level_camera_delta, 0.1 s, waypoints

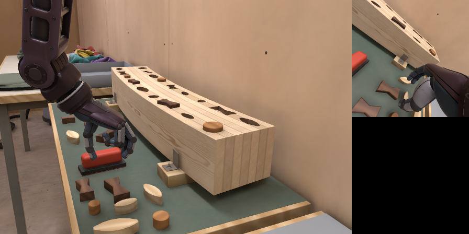R -127 260 570, 0 100 1, 96 0 27, 46, tips 12 10 104, 20 68 106, 5 68 105, -9 34 55, -18 33 50. Base. Camera 1126, 0 31 95, 100 -1 0

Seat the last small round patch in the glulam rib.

R481534469499502501501t500499500i500501500m501501500r500500500l500499500 B500500500
